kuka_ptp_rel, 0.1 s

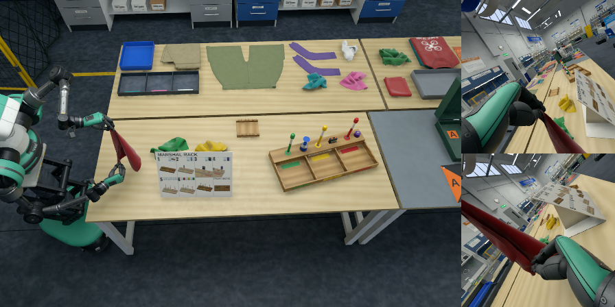R joints 8 13 -7 105 79 -42 25, 521 -48 146, 10 99 -9, 100 -10 0, 0, tips 15 41 125, 21 49 125, 7 49 126, -12 47 121, -28 49 110. L joints 125 20 -94 103 50 -95 103, 556 -1 415, 52 1 -85, -80 -34 -50, 0, tips 13 -47 123, 23 -50 126, 4 -50 126, -12 -47 122, -27 -49 110. Torso joints 259. Base. Camera 1069 -1027 1725, 5 53 -84, 100 -9 0

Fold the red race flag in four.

; hold
